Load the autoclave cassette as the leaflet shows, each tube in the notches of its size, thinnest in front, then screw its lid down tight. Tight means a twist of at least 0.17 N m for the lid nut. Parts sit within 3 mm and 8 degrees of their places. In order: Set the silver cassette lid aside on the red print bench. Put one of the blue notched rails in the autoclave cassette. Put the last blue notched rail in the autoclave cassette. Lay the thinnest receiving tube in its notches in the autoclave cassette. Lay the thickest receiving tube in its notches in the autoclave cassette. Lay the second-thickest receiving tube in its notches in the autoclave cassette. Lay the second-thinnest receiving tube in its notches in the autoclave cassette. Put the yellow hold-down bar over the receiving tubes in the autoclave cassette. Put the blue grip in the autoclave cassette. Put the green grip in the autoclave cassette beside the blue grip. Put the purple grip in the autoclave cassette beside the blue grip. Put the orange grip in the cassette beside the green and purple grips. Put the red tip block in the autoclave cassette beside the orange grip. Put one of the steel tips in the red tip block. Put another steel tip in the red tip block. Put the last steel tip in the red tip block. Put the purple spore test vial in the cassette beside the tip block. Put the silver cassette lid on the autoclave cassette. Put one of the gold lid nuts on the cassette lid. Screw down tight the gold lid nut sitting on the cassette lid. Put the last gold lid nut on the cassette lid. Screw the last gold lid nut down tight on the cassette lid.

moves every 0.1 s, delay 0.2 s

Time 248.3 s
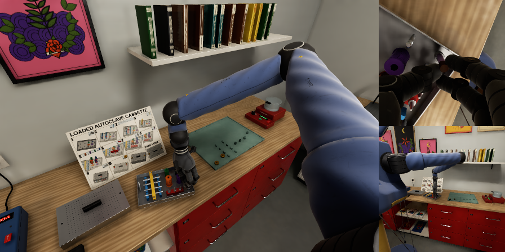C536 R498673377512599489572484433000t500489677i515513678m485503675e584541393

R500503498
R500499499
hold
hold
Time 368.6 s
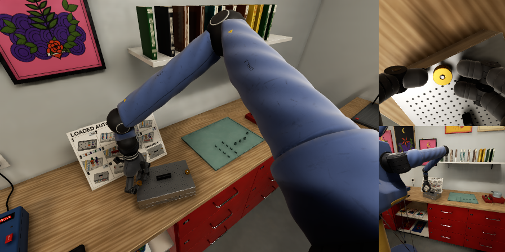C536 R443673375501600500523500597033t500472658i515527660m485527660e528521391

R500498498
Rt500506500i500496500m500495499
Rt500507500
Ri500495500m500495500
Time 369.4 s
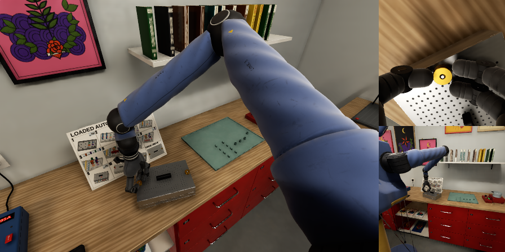C536 R443673375501600500524500597020t500478658i515521660m485520660e528521390

Rm500495500
Ri500495500m500500501
Rt500502500i500501500m500499500
Rt500504499i500499499m500498499
Rt500506498i500497498m500496498
Rt500505498
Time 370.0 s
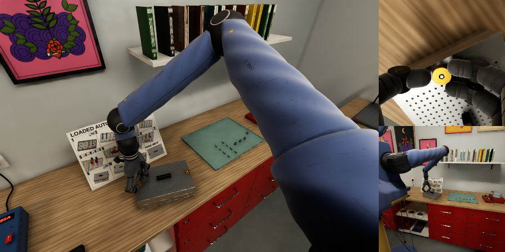C536 R443673375501600500524500597018t500476659i515516660m485515661e528520390

Rt500504498i500496498m500495497
R499499498500503500500t500504498
R499499499500520500500
R499499499500539500500e508514505
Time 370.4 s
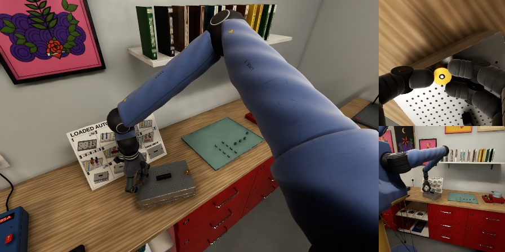C536 R443673375501600500524500597014t500479657i515516660m485515660e528520390

R500499499501549500500t500503499m500494497
R500499498501551500500
R500499498500551500500
R500499498500550500500e509517505
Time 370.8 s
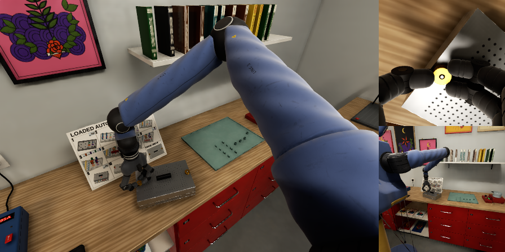C536 R443673375500600500572500570014t500479657i515516660m485516660e530525392

R500499498500550500500
R499499498500550500500
R499499498500550500500e508518504
R499499498500550500500
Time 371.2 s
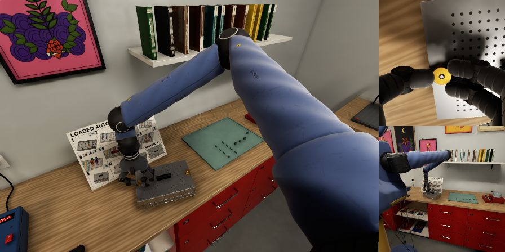C536 R443673375500600499600500504014t500479657i515516660m485515660e535532394

R499499499500550499500e505515503
R499499499500551499500
R499499499500551500500
R500499499501550500500e508515503
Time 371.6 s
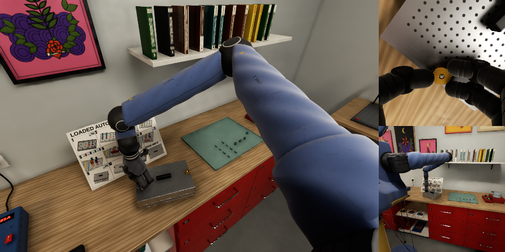C536 R443673375500600499577500436014t500479657i515516660m485515660e538538395

R500499499500550500500
R500499499500550499500e505513502
R500499499500551500500
R500500499500551500500
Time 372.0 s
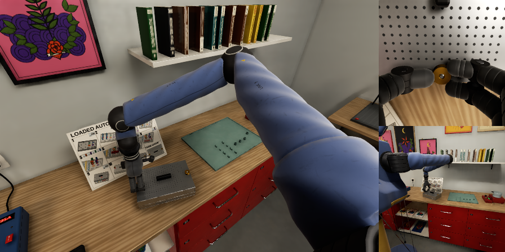C536 R443673375499600500515500401014t500479657i515515659m485515660e540545397

R500500499500550500500e504514501
R500500499500550499500
R500500499500550499500
R500500499500550500500e505513501
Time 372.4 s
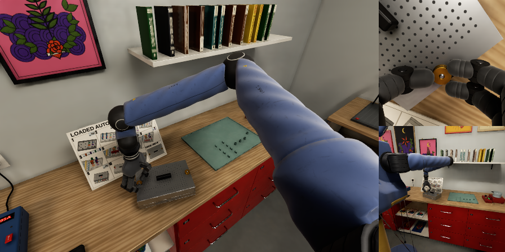C536 R443672375499600500445500416014t500479657i515515659m485516660e542550397

R500500499500551500500
R500500499500551500500
R500500499500550500500
R500500499500550500500e502511501
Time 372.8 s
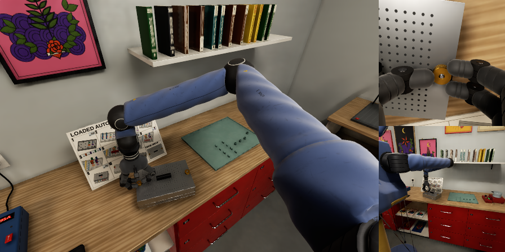C536 R443672375500600500403500475014t500479657i515515659m485516660e543554397

R500499499500550499500
R500499498500551500500
R500500498500541500500t500502500i500498499m500497498
R500499498500522500500t500501500i500499500m500499500
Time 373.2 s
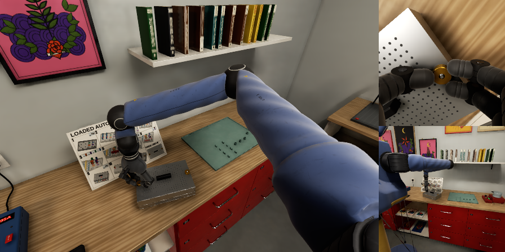C536 R443673375500600500411500545014t500479657i515515659m485515660e544559398

Rt500498500i500501500m500501500
Rt500497500i500503500m500503500
R500500499t500495500i500504500m500504500
Rt500493500i500509500m500510500
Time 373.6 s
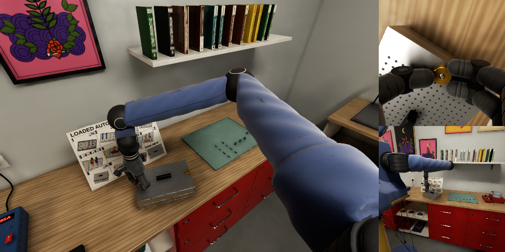C536 R443673375500600500428500569015t500478657i515516660m485516661e544562397

Rt500496500i500508500
Rt500498501
hold
hold
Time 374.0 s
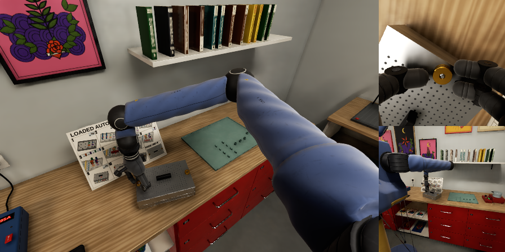C536 R443673375500600500427500569030t500472657i515524660m485525661e545563397

Ri500501500
hold
R500498498500491500500e498496501
R499498498500472500500
R499498499500457500500
R499498499500451500500e498489500
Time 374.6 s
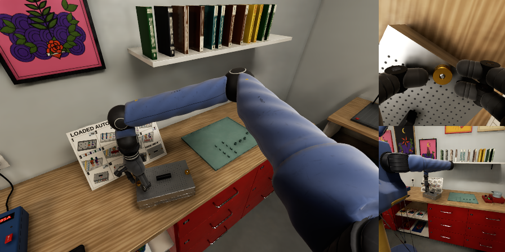C536 R443673375500600500424500565032t500472658i515526660m485527661e544561397

R500499499500450500500
R500499499500450500500
R500499499500450500500e499490500
R500499498500449500500
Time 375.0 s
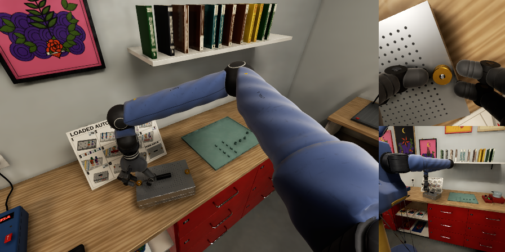C536 R443672375500600500400500504032t500472658i515526660m485527661e543556397

R499498498500450500500
R500499498500449500500e497491499
R499499499500450501500
R500499499500450501500e499488499
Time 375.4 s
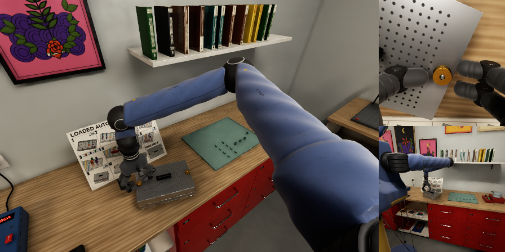C536 R443673375500600500423500436032t500472658i515527660m485527661e542553397

R500498499501450500500
R499498498501449500500
R499499498500450500500e497489499
R499498499500450500500
